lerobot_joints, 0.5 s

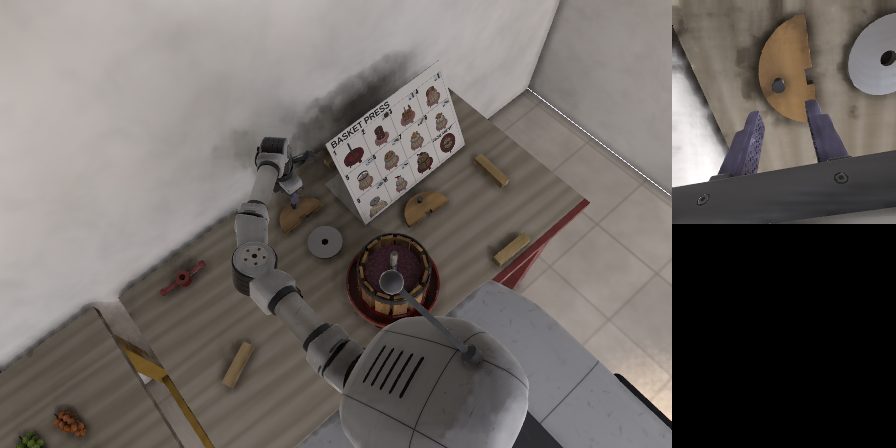R joints -10 89 108 58 81 75 42, 864 -198 835, 0 0 -100, -100 -2 0, 40. Torso joints 685. Base. Camera 143 94 2147, 38 -23 -90, -63 -77 -8
{"j1.pos": -10.4, "j2.pos": 88.9, "j3.pos": 107.5, "j4.pos": 58.0, "j5.pos": 81.3, "j6.pos": 74.6, "j7.pos": 42.2, "grip.pos": 36, "t1.pos": 685.5, "forward.pos": 0.0, "left.pos": 0.0, "turn_left.pos": 0.0}

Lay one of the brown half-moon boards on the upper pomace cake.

{"j1.pos": -8.9, "j2.pos": 85.9, "j3.pos": 108.7, "j4.pos": 54.9, "j5.pos": 82.5, "j6.pos": 72.5, "j7.pos": 43.6, "grip.pos": 36, "t1.pos": 685.5, "forward.pos": -0.2, "left.pos": 0.0, "turn_left.pos": 0.0}
